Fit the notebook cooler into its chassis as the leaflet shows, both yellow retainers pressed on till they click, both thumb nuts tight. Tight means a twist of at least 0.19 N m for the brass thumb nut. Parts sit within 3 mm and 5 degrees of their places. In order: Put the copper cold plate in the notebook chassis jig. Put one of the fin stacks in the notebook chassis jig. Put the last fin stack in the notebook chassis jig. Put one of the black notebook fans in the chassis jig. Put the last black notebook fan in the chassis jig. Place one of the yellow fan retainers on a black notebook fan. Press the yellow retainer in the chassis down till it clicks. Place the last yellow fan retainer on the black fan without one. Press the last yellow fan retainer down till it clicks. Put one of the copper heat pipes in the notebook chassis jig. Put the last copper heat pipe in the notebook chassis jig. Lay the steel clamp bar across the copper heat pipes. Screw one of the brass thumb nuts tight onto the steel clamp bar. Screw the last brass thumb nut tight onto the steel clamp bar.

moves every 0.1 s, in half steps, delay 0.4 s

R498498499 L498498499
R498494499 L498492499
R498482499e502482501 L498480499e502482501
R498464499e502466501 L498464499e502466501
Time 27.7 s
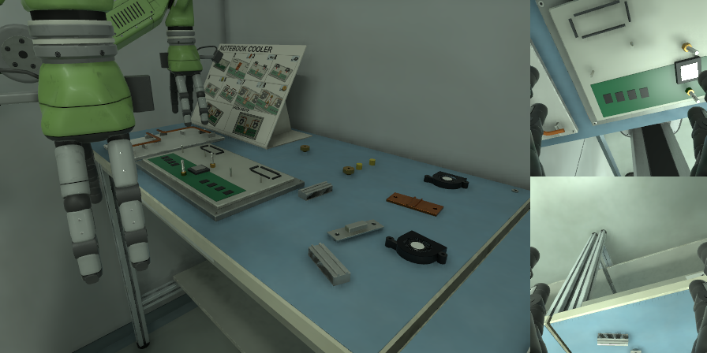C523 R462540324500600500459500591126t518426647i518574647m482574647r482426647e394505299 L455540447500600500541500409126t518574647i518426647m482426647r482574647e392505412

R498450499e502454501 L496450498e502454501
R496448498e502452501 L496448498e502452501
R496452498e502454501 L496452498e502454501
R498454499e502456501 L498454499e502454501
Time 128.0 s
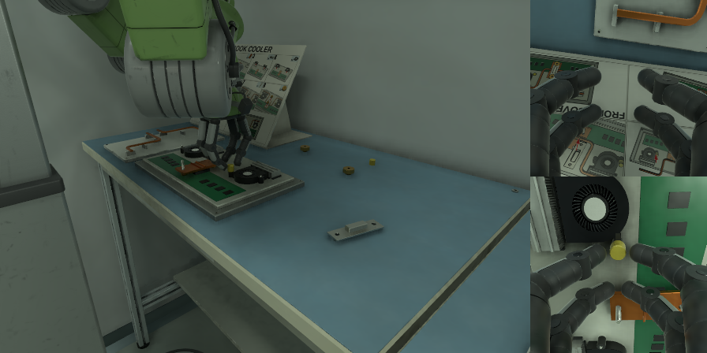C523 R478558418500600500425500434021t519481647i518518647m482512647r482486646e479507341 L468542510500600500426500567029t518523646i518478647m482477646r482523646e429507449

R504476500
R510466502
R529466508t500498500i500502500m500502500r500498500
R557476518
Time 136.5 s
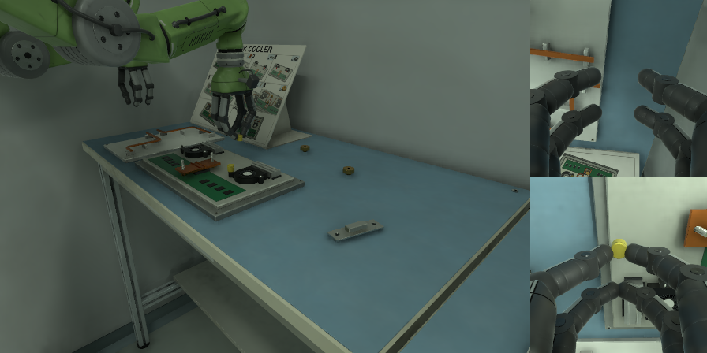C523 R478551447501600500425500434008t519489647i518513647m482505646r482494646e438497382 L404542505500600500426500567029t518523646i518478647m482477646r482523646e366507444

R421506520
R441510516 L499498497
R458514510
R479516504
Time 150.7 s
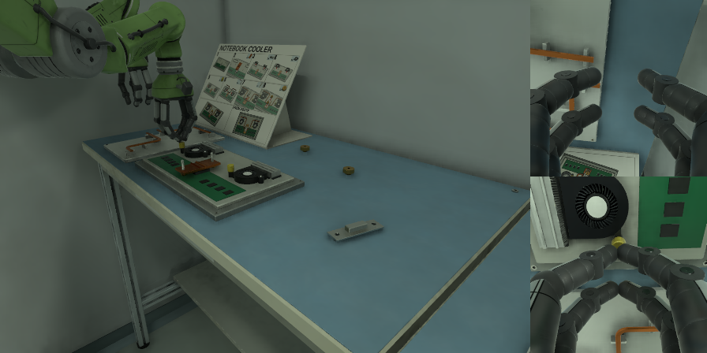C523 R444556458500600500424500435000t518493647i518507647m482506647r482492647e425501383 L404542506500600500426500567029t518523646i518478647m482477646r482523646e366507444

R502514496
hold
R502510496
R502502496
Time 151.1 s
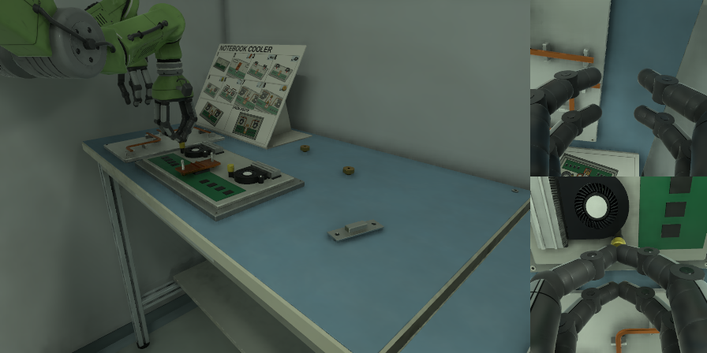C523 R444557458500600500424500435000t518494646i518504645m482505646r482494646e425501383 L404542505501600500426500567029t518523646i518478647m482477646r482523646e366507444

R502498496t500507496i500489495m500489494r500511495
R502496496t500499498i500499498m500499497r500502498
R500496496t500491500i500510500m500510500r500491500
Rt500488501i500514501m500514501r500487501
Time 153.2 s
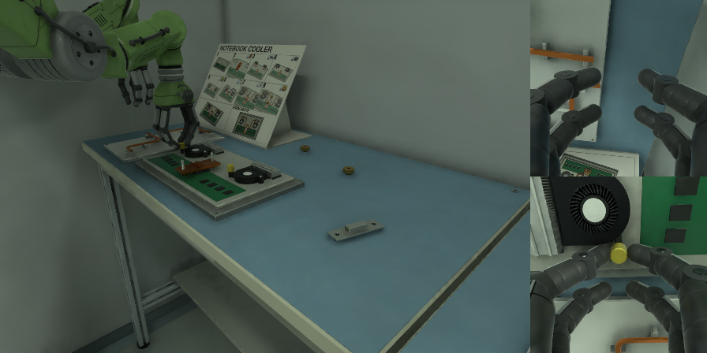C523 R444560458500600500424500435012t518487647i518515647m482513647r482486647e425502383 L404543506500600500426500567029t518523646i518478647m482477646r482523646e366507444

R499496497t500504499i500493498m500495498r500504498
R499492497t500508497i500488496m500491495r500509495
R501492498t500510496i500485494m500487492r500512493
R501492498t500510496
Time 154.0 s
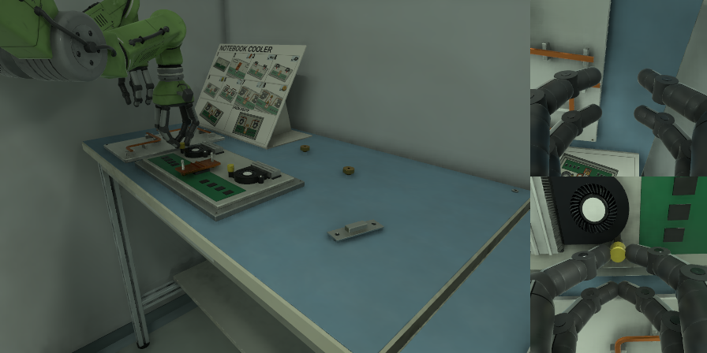C523 R444560458500600500424500435010t518487647i518513646m482505646r482493646e425502383 L404543506500600500426500567029t518523646i518478647m482477646r482523646e366507444

hold
R499500497
hold
hold
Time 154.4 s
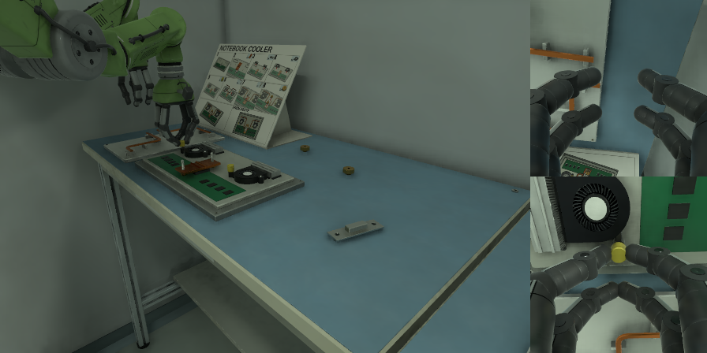C523 R444558458500600500424500435009t518488646i518513646m482505646r482494646e425501383 L404542505500600500426500567029t518523646i518478647m482477646r482523646e366507444

R499494497
R500490496
R500490496
R499492497
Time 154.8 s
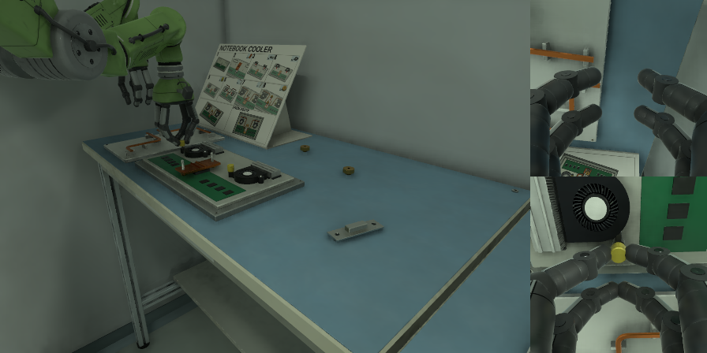C523 R444558458500600500424500435009t518488646i518513646m482505646r482494646e425501383 L404543506500600500426500567029t518523646i518478647m482477646r482523646e366507444

hold
hold
hold
R500504496
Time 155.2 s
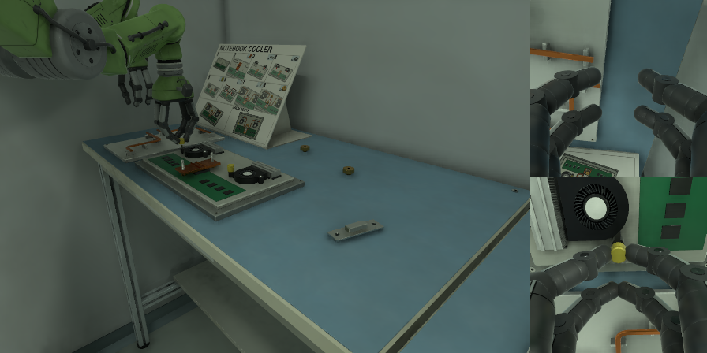C523 R444557458500600500424500435009t518488646i518513646m482505646r482494646e425501383 L404542506500600500426500567029t518523646i518478647m482477646r482523646e366507444

R499510497
R499512497
R501512498
R501510498
R499506497
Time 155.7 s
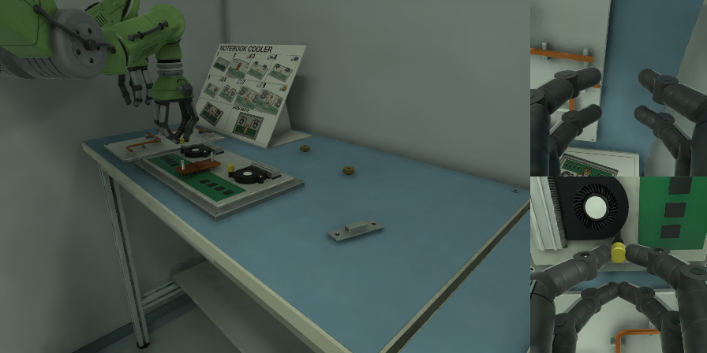C523 R444557458500600500424500435009t518488646i518513646m482505646r482494646e425501383 L404543506500600500426500567029t518523646i518478647m482477646r482523646e366507444

hold
hold
hold
Rt500505498i500493497m500494497r500506497
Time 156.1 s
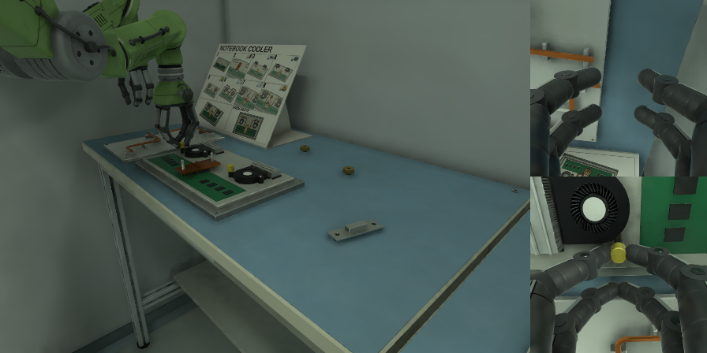C523 R444560458500600500424500435009t518488646i518513646m482505646r482494646e425502383 L404542506500600500426500567029t518523646i518478647m482477646r482523646e366507444

Rt500500501i500499500m500499500r500501500
Rt500499500i500501500m500501500r500499500
Rt500498500i500502500m500502500r500498500
Rt500498499i500502500m500502500r500498500
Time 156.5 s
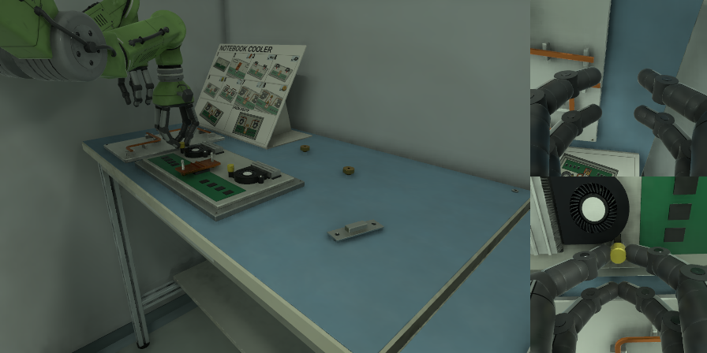C523 R444560458500600500424500435008t518488646i518512646m482505646r482494646e425502383 L404542506500600500426500567029t518523646i518478647m482477646r482523646e366507444

R501500498t500497500i500503500m500503500r500497500
Rt500494500i500506500m500511500r500491500
Rt500497500i500504500r500491500
Rm500509500
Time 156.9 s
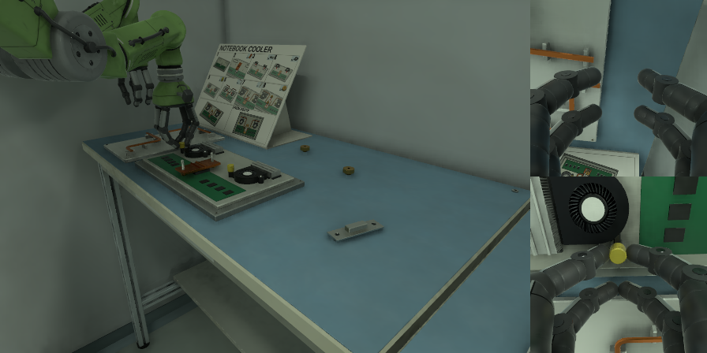C523 R444560458500600500424500435012t518486647i518514646m482507646r482491646e425502383 L404543506500600500426500567029t518523646i518478647m482477646r482523646e366507444

hold
R499494497
R499486497r500499500
R500480496
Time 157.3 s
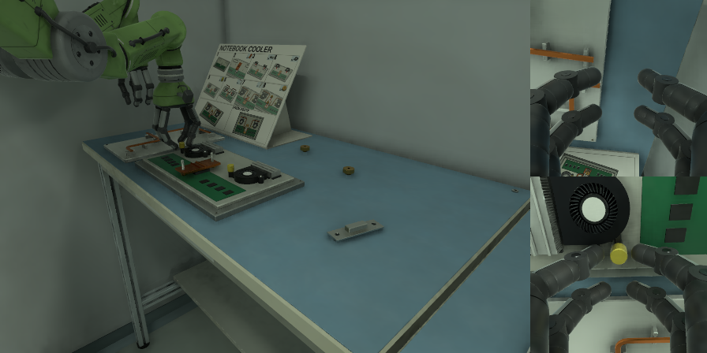C523 R444560458500600500424500435022t518481647i518519646m482516646r482484646e425502383 L404543506500600500426500567029t518523646i518478647m482477646r482523646e366507444

R502478496
R502482496
hold
hold
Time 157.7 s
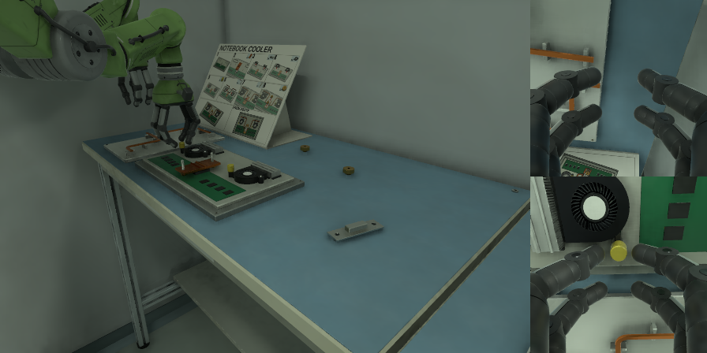C523 R444559458500600500424500435022t518481647i518519646m482519646r482481646e425502383 L404543506500600500426500567029t518523646i518478647m482477646r482523646e366507444

hold
Rt500505500i500496500m500496500r500504500
hold
Rt500505500i500496500r500504500
Rt500505500i500496500m500496500r500504500
Rt500505500i500496500m500496500r500504500
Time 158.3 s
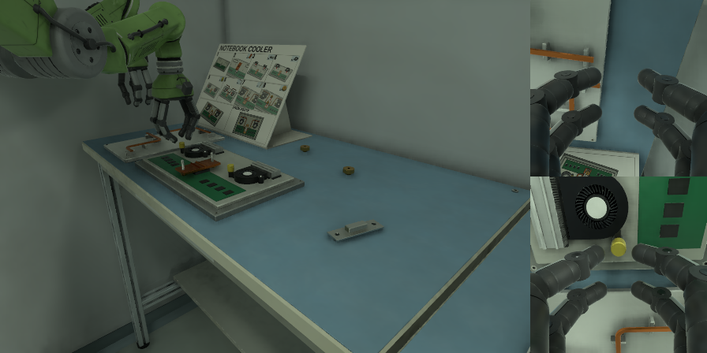C523 R444556457500600500424500435022t518481647i518519646m482519646r482481646e425501383 L404543506500600500426500567029t518523646i518478647m482477646r482523646e366507444

Rt500505500i500496500m500496500r500504500
Rt500505500i500496500m500496500r500504500
Rt500505500i500496500m500496500r500504500
Ri500496500m500496500r500504500
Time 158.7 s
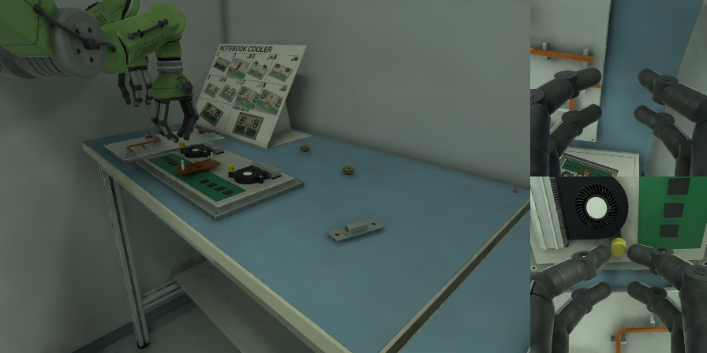C523 R444556457500600500424500435011t518487647i518515646m482515646r482485646e425501383 L404542506500600500426500567029t518523646i518478647m482477646r482523646e366507444

Ri500495500m500496500r500505500
R499500497i500495500m500496500r500505500
R499504497t500503499i500497499m500498499r500502499
R499508497t500507497i500492496m500492496r500507496
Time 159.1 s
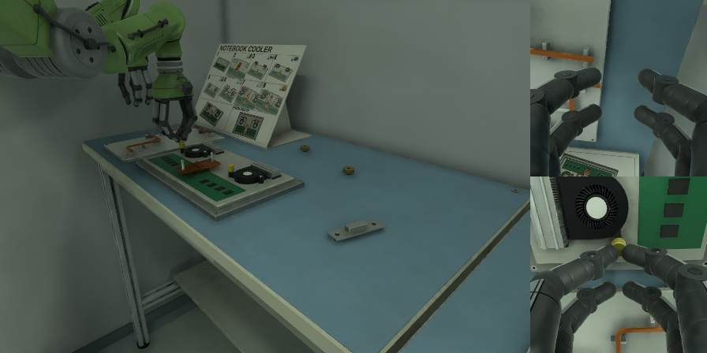C523 R444556457500600500424500435002t518493647i518511646m482511646r482489646e425501383 L404543506500600500426500567029t518523646i518478647m482477646r482523646e366507444

R502512496t500510495i500487493m500487494r500512494
R500514496t500508496i500490495m500491496r500509496
R500516496t500508497i500491497m500492497r500508497
R500516496t500509496i500490496m500491496r500509496
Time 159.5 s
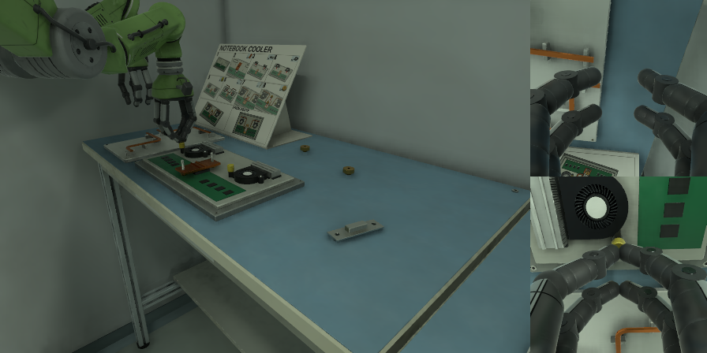C523 R444556458500600500424500435000t518495647i518508647m482507647r482493647e425501383 L404542506500600500426500567029t518523646i518478647m482477646r482523646e366507444

Ri500488496m500490495r500511495
R500512496t500510495i500487495m500488494r500512494
R500506496
R500502496t500508496i500489496m500490495r500510495
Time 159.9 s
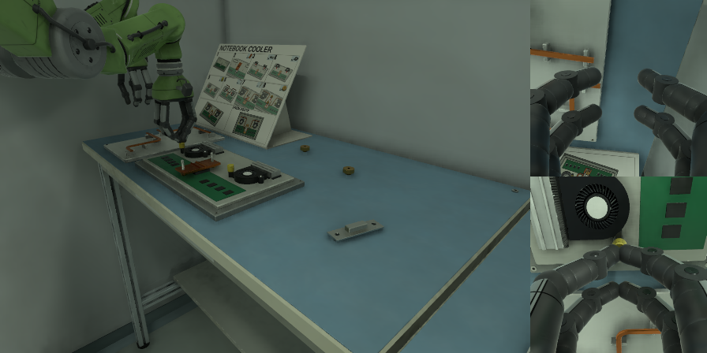C523 R444557458501600500424501435000t518496647i518507645m482506646r482494646e425501383 L404542505501600500426500567029t518523646i518478647m482477646r482523646e366507444

R498498495t500499498i500498498m500499498r500501498
R498496495t500489500i500508501m500510501r500490501
Rt500485500i500512501m500513501r500487501
R500502496t500488501
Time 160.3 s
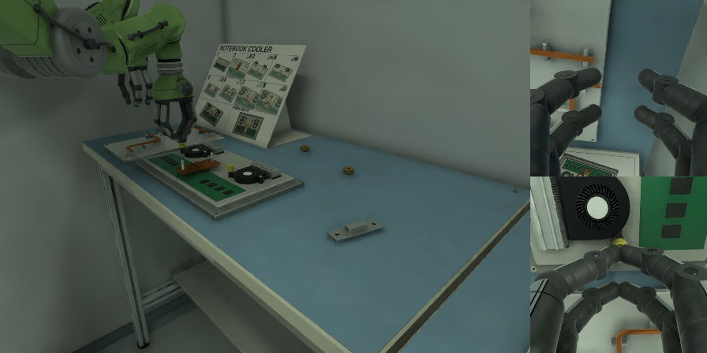C523 R444557458500600500424500435000t518496646i518507645m482506646r482494646e425501383 L404543506500600500426500567029t518523646i518478647m482477646r482523646e366507444

R499510497
R501516498
R501516498
R499512497
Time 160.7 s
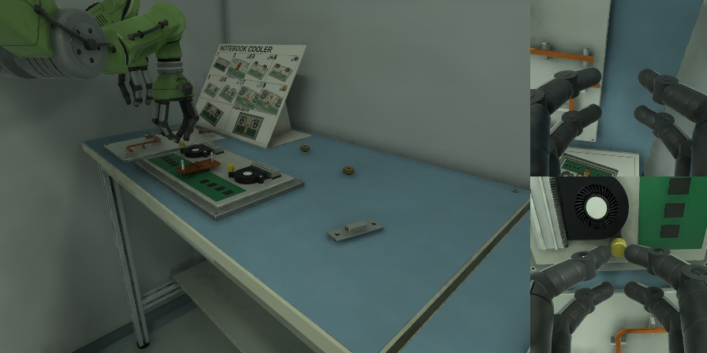C523 R444556458500600500424500435015t518484646i518515646m482515646r482485646e425501383 L404542506500600500426500567029t518523646i518478647m482477646r482523646e366507444

hold
hold
hold
Rt500505500i500495500m500495500r500505500
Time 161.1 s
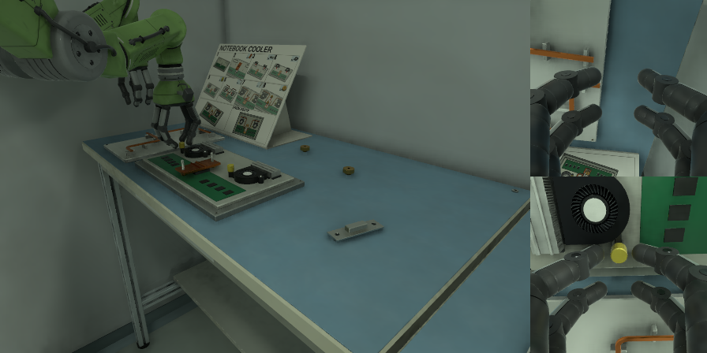C523 R444560458500600500424500435022t518481647i518519647m482519646r482481647e425502383 L404543506500600500426500567029t518523646i518478647m482477646r482523646e366507444

hold
Rt500505500i500495500r500505500
Rt500505500i500495500m500495500r500505500
Rt500505500i500495500m500495500r500505500
Rt501500500i500495500m500495500r500505500
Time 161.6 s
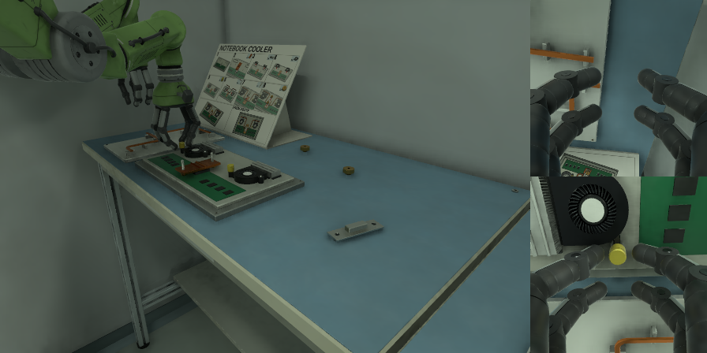C523 R444560457500600500424500435021t518482647i518519647m482518647r482482647e425502383 L404542505500600500426500567029t518523646i518478647m482477646r482523646e366507444

Ri500500499m500495500r500505500
Rt500500499i500500499m500495500r500505500
R501498498m500495500r500505500
R501496498t500504498i500494498m500497498r500504498
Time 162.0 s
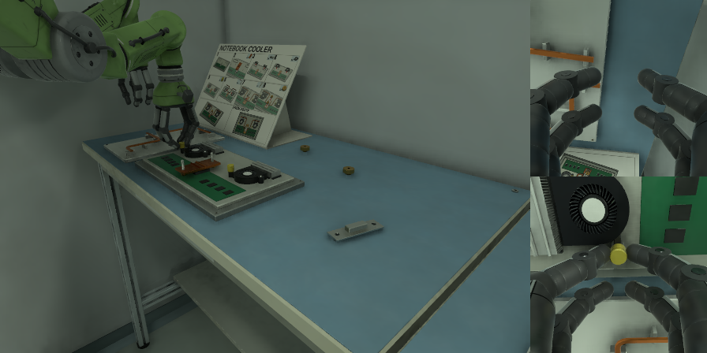C523 R444560458500600500424500435010t518487647i518514647m482512647r482488647e425502383 L404543506500600500426500567029t518523646i518478647m482477646r482523646e366507444

R502494496t500508497i500488496m500493495r500508495
R502492496t500509497i500485495m500490494r500511494
R501490498t500509497r500510495
R499490497r500509496
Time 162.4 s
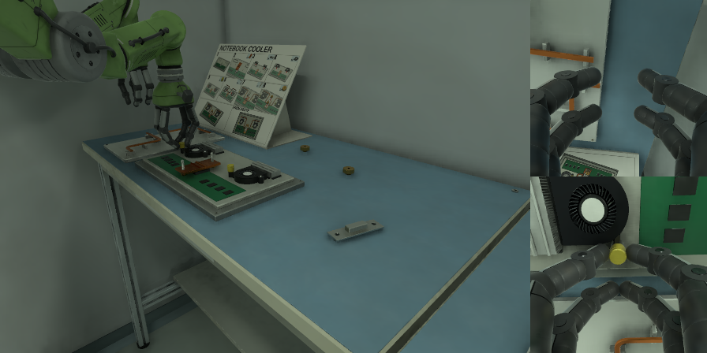C523 R444560458500600500424500435012t518486647i518514647m482507647r482493647e425502383 L404542506500600500426500567029t518523646i518478647m482477646r482523646e366507444

R499490497i500486494
R501492498
hold
hold
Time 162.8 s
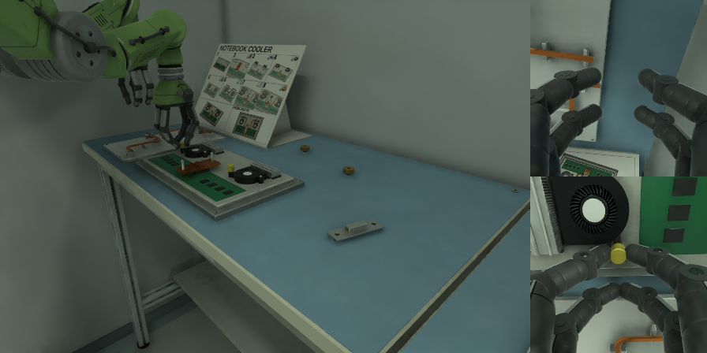C523 R444560457500600500424500435009t518488647i518513647m482506645r482495646e425502383 L404543506500600500426500567029t518523646i518478647m482477646r482523646e366507444

hold
hold
R499496497t500510496m500489495r500510495
R499490497i500486494r500511495
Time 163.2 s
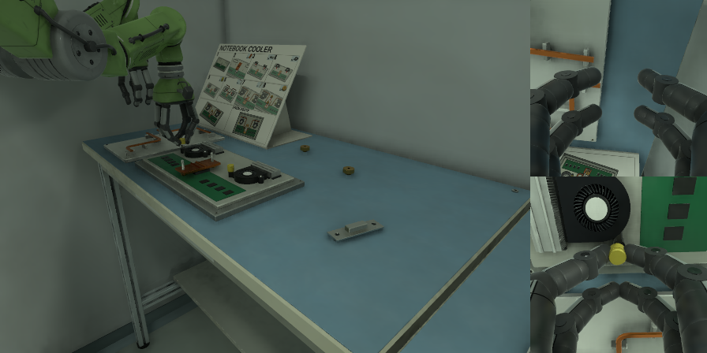C523 R444558458500600500424500435006t518488647i518511646m482506645r482495646e425502383 L404542505500600500426500567029t518523646i518478647m482477646r482523646e366507444

R499488497
R499490497
hold
R499498497
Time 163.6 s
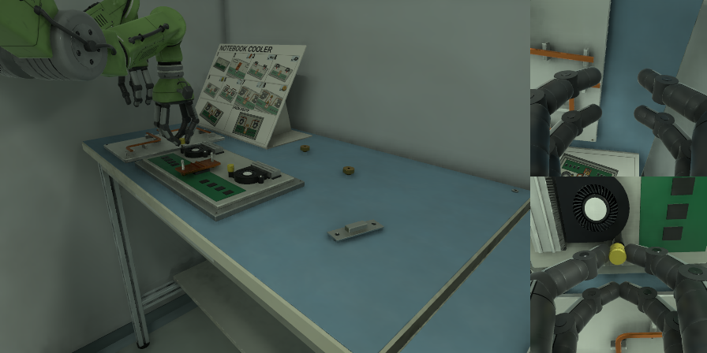C523 R444558458500600500424500435008t518488647i518511647m482506645r482495645e425501383 L404543506500600500426500567029t518523646i518478647m482477646r482523646e366507444

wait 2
R500504496
R500510496
R499514497
R499514497
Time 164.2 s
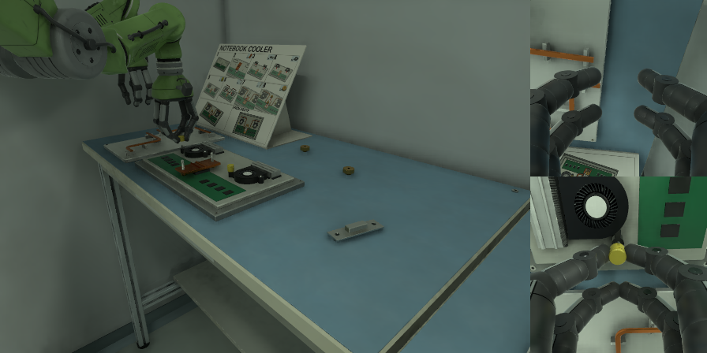C523 R444556458500600500424500435008t518488647i518511647m482506645r482495645e425501383 L404543506500600500426500567029t518523646i518478647m482477646r482523646e366507444

R499512497
hold
R501502498
hold
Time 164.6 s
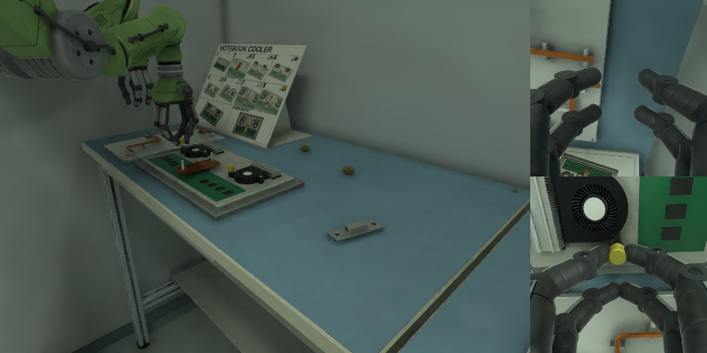C523 R444558457500600500424500435008t518488647i518511647m482506645r482495645e425502383 L404542506500600500426500567029t518523646i518478647m482477646r482523646e366507444

hold
hold
Rt500505498i500493498m500494498r500506498
Rt499500500i500499500m500499500r500501500
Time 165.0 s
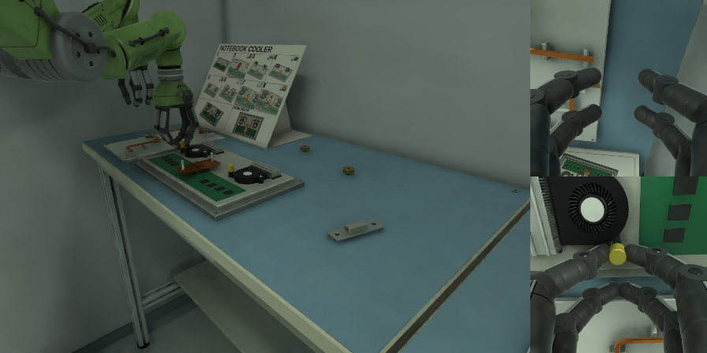C523 R444560458500600500424500435008t518488647i518511647m482506645r482495645e425502383 L404543506500600500426500567029t518523646i518478647m482477646r482523646e366507444

Rt500499500i500501500m500501500r500499500
Rt500498500i500501500m500502500r500498500
Rt501498499i500502499m500502499r500498499
Rt500497500i500503500m500503500r500497500
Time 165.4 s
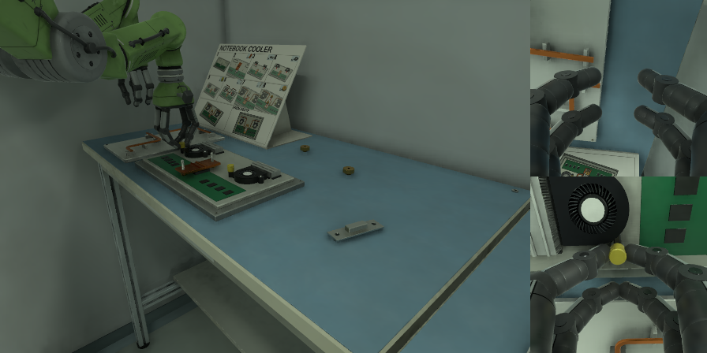C523 R444561458500600500424500435009t518487647i518512647m482506646r482494646e425502383 L404543506500600500426500567029t518523646i518478647m482477646r482523646e366507444

Rt500494499i500507499m500509500r500490500
Rt500497500i500505500m500509501r500490501
hold
Rm500504501r500496501
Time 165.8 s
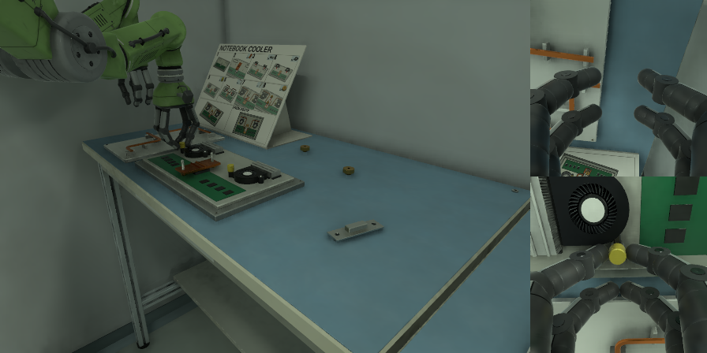C523 R444561458500600500424500435013t519485647i518514647m482509645r482492646e425502383 L404543506500600500426500567029t518523646i518478647m482477646r482523646e366507444

R499494497r500498500
R499486497
R501480498m500501500r500499500
R502478496
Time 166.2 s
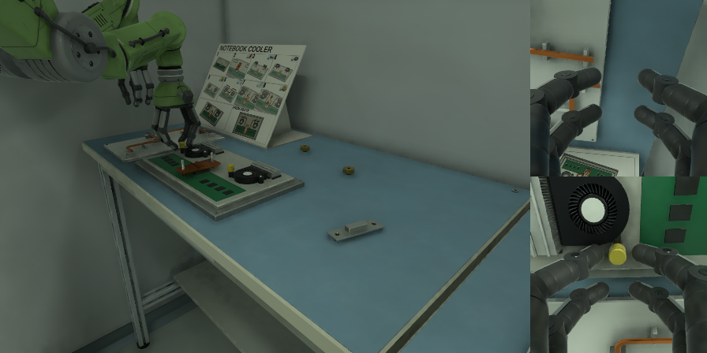C523 R444561458500600500424500435022t519481647i518519647m482517646r482483646e425502383 L404543506500600500426500567029t518523646i518478647m482477646r482523646e366507444

R502482496
R499490497
hold
hold
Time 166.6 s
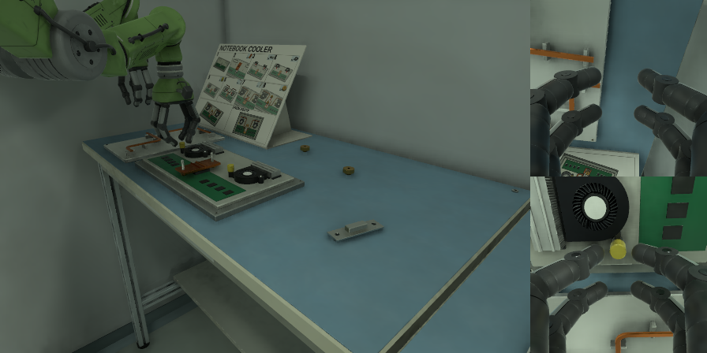C523 R444558458500600500424500435022t519481647i518519647m482518647r482482646e425502383 L404543506500600500426500567029t518523646i518478647m482477646r482523646e366507444

Rt500505500i500495500m500495500r500505500
hold
Rt500505500i500495500m500495500r500505500
Rt500505500i500495500m500495500r500505500
Rt500505500i500495500m500495500r500505500
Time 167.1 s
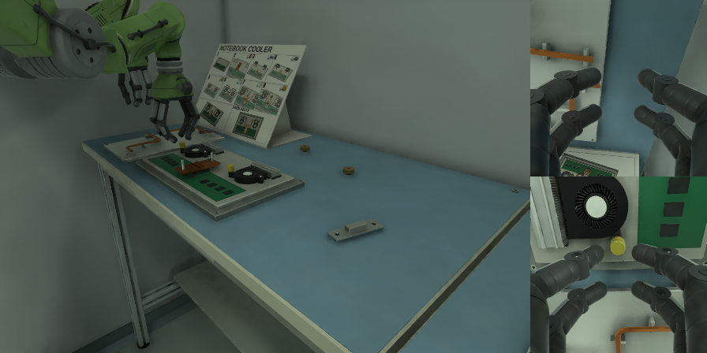C523 R444556458500600500424500435022t519481647i518519647m482519647r482481647e425501383 L404543506500600500426500567029t518523646i518478647m482477646r482523646e366507444

Rt500505500i500495500m500495500r500505500
Rt500505500i500495500m500495500r500505500
Rt500505500i500495500m500495500r500505500
R501500498t500504500i500495500m500495500r500505500
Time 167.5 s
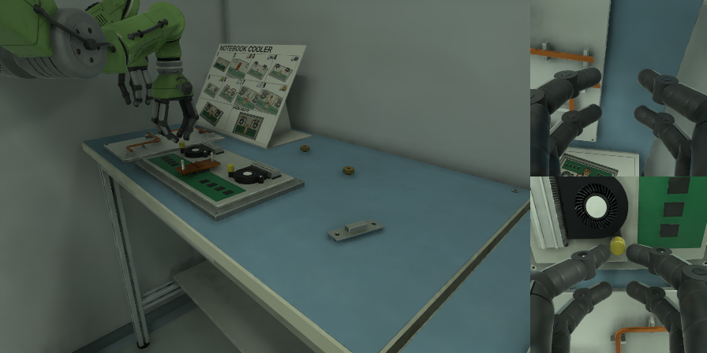C523 R444556458500600500424500435011t519487647i518514647m482514647r482487647e425501383 L404542506500600500426500567029t518523646i518478647m482477646r482523646e366507444

R501504498t500504499i500494498m500495498r500506498
R499508497t500508496i500488495m500489495r500511495
R500510496t500511495i500485493m500485493r500515493
R502514496i500485493
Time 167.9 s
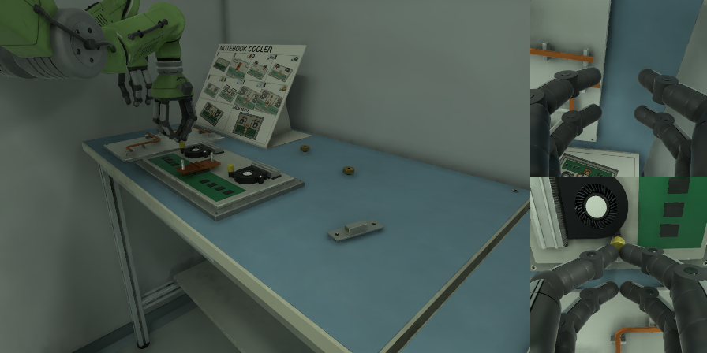C523 R444556458500600500424500435000t519493647i518508647m482508647r482492647e425501383 L404543506500600500426500567029t518523646i518478647m482477646r482523646e366507444

R502514496
R502516496
Rr500514493
R502512496
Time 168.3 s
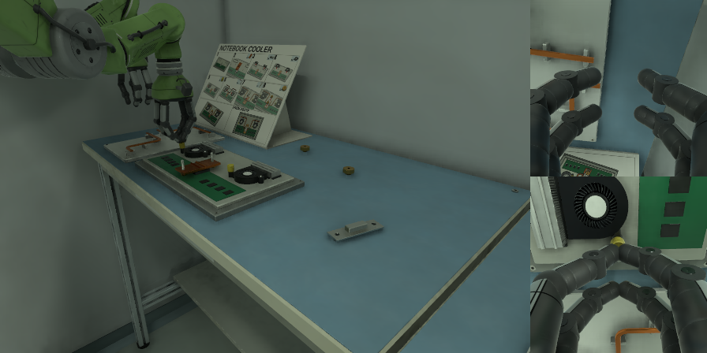C523 R444557458500600500424500435000t519495647i518506647m482506646r482494647e425501383 L404542505501600500426500567029t518523646i518478647m482477646r482523646e366507444

R500504496
R500500496t500508496i500488495m500489494r500511494
R500496496t500499498i500498498m500498497r500502497
R500496496t500490499i500509500m500509499r500490499
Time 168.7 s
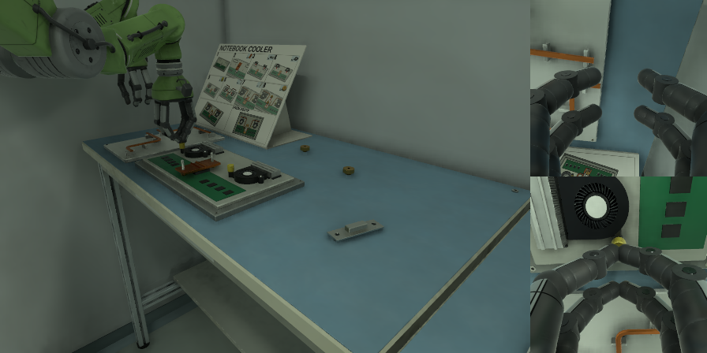C523 R444557458500600500424500435000t519495647i518506646m482506647r482495647e425501384 L404542505501600500426500567029t518523646i518478647m482477646r482523646e366507444

Rt500487500i500513500m500513500r500487500
R500502496t500489501i500512501m500512501r500488501
R499510497
R501514498
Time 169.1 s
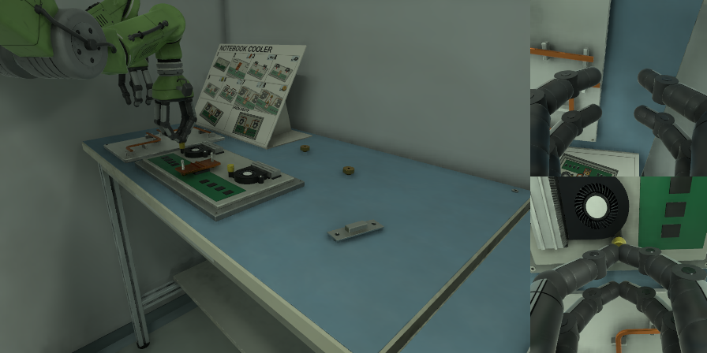C523 R444557458500600500424500435000t519494647i518506646m482506646r482494646e425501383 L404543506500600500426500567029t518523646i518478647m482477646r482523646e366507444

R501516498
R501512498
R499504497
hold
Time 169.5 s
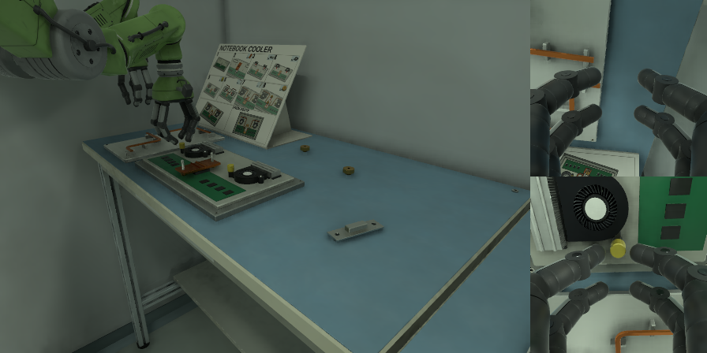C523 R444558457500600500424500435020t519482647i518518646m482518646r482482646e425501383 L404542505500600500426500567029t518523646i518478647m482477646r482523646e366507444

hold
hold
hold
Rt500505500i500496500m500496500r500504500
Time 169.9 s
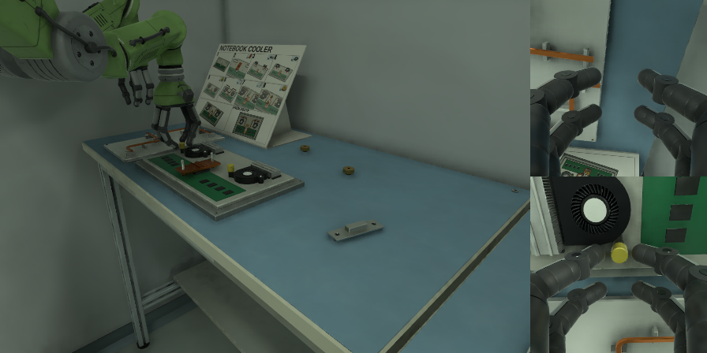C523 R444560458500600500424500435021t519482647i518519646m482519646r482481646e425502383 L404542506500600500426500567029t518523646i518478647m482477646r482523646e366507444

hold
Rt500505500i500496500m500496500r500504500
Rt500505500i500496500m500496500r500504500
Rt500505500i500496500m500496500r500504500
Rt499500500i500496500m500496500r500504500
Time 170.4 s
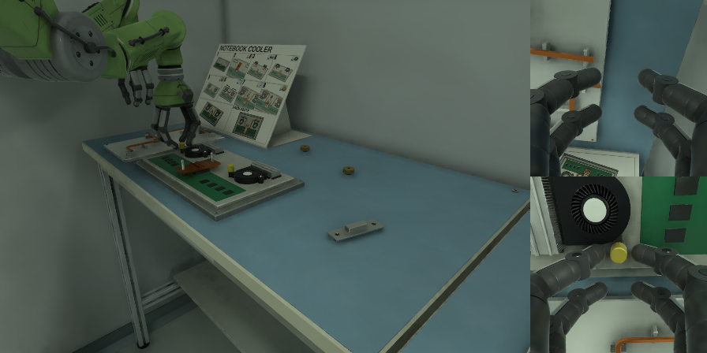C523 R444560458500600500424500435018t519483647i518517646m482518646r482482646e425502383 L404542506500600500426500567029t518523646i518478647m482477646r482523646e366507444

Rt500499499i500501500m500496500r500504500
Rm500496500r500504500
Rm500496500r500505500
R501496498m500496500r500505500
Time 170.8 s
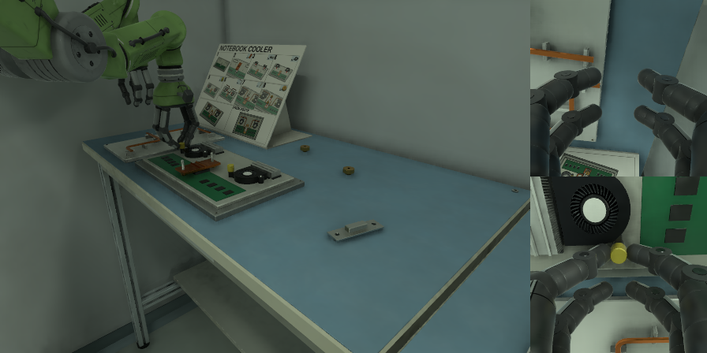C523 R444560458500600500424500435011t519488647i518514647m482513646r482487646e425502383 L404543506500600500426500567029t518523646i518478647m482477646r482523646e366507444

R501492498m500496500r500505500
R499492497i500498499m500499499r500501499
R499494497t500505499i500492498m500494497r500506497
R499494497t500508497i500487495m500489494r500511494
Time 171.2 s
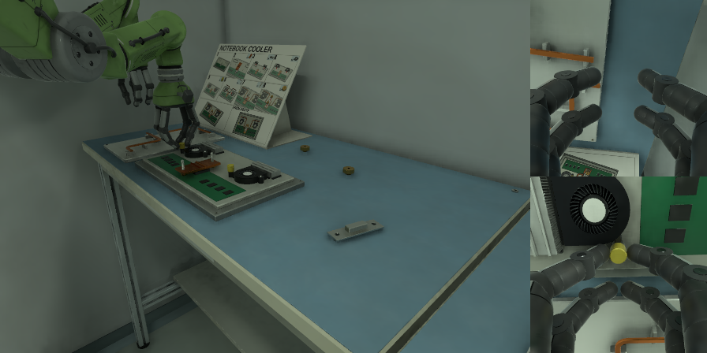C523 R444560458500600500424500435013t519486646i518515647m482509646r482492646e425502383 L404542506500600500426500567029t518523646i518478647m482477646r482523646e366507444

R499494497t500508497m500489495
hold
hold
Lt500503501i500497501m500497501r500503501
